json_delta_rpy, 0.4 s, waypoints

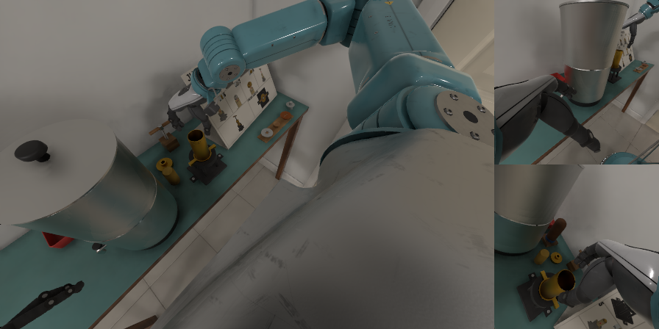R 467 -214 211, 0 1 -100, 89 45 1, 68, tips 15 5 124, 21 88 126, 4 88 125. L 313 205 152, -22 -63 -75, -94 33 0, 96, tips 15 12 123, 21 -106 124, 4 -106 125. Base. Camera 129 -52 569, 35 -40 -85, -76 -65 0

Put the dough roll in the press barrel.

{"right": {"position": {"x": 0.1, "y": -0.2, "z": 4.4}, "rotation": {"roll": 0.0, "pitch": 0.1, "yaw": 0.0}, "grip": 0.70, "thumb": {"thumb_x": 0.0, "thumb_y": -3.0, "thumb_z": 0.5}, "index": {"index_x": -1.0, "index_y": 3.5, "index_z": 0.5}, "middle": {"middle_x": 0.5, "middle_y": -9.0, "middle_z": -3.0}}, "left": {"position": {"x": 0.1, "y": 0.0, "z": 0.0}}, "base": {"forward": 0.0, "left": -0.1, "turn_left": 0.0}}
